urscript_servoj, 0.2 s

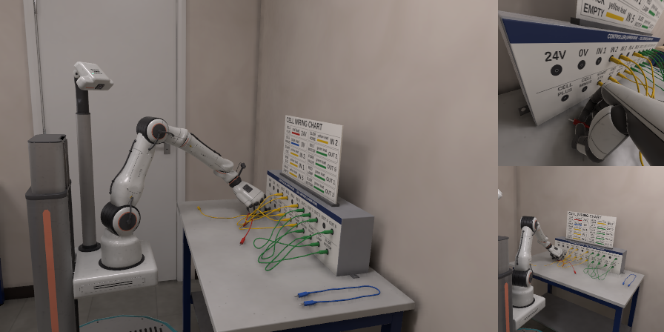R joints -22 17 107 -69 50 117, 703 129 -2, 37 20 -91, 47 -88 0, 0, tips 25 53 154, 26 78 156, 9 62 92, -14 58 82, -30 58 74. Torso joints 283. Base. Camera 16 -1390 573, 37 91 -20, 93 -37 4
servoj([-0.3806, 0.2940, 1.8598, -1.1966, 0.8771, 2.0384])
rq_move(255)
set_thumb([0.025, 0.053, 0.154])
set_index([0.026, 0.078, 0.156])
set_middle([0.009, 0.062, 0.092])
set_ring([-0.014, 0.058, 0.082])
set_little([-0.030, 0.058, 0.074])
set_torso([0.283])
set_base([0.000, 0.000, 0.0000])

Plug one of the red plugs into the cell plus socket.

servoj([-0.4030, 0.2369, 1.9273, -1.2069, 0.8898, 2.0622])
set_thumb([0.028, 0.072, 0.144])
set_index([0.030, 0.060, 0.145])
set_middle([0.009, 0.063, 0.089])
set_ring([-0.014, 0.059, 0.081])
set_little([-0.030, 0.059, 0.072])
